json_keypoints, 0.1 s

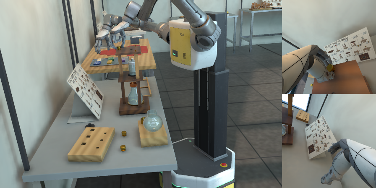R 441 -520 316, 0 0 -100, 92 39 0, 89, tips 10 -1 133, 26 104 135, 7 104 135, -11 44 71. L 479 -125 407, -1 -1 -100, -100 9 1, 28, tips 15 -28 134, 26 -73 135, 7 -73 135, -11 -43 71. Base. Camera 1101 1450 727, -40 -85 -35, -89 45 -7
{"right": {"points": [440.9, -520.1, 435.5, 390.9, -541.3, 315.5, 491.0, -499.0, 315.5], "thumb": [10.1, -1.3, 133.4], "index": [25.9, 103.5, 135.3], "middle": [6.9, 103.7, 135.5], "ring": [-10.6, 43.8, 71.2]}, "left": {"points": [480.6, -124.2, 526.7, 454.9, -122.9, 407.0, 503.2, -127.3, 406.5], "thumb": [14.9, -28.4, 133.9], "index": [25.5, -73.2, 134.9], "middle": [7.2, -72.9, 135.1], "ring": [-10.6, -43.3, 70.9]}, "base": [0.0, 0.0, 0.000]}

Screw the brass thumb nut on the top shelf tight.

{"right": {"points": [440.8, -520.5, 435.3, 390.8, -541.7, 315.3, 491.0, -499.3, 315.4], "thumb": [10.4, -1.3, 133.4], "index": [26.3, 103.6, 135.3], "middle": [6.8, 104.1, 135.4], "ring": [-10.7, 43.8, 71.3]}, "left": {"points": [479.6, -125.7, 527.3, 457.3, -135.0, 407.3, 501.6, -115.8, 407.3], "thumb": [15.1, -28.2, 133.9], "index": [25.5, -73.4, 134.9], "middle": [7.2, -72.9, 135.2], "ring": [-10.6, -43.4, 70.8]}, "base": [-0.1, -0.1, 0.000]}
